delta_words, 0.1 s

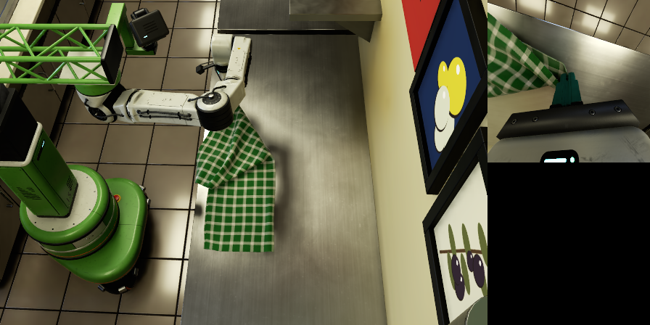R -126 1374 1214, 0 100 0, -39 0 92, 2. Camera 2339, -4 84 54, 100 5 0

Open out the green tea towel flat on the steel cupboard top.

R left 3 down 24 away 6 ccw 5 close 1
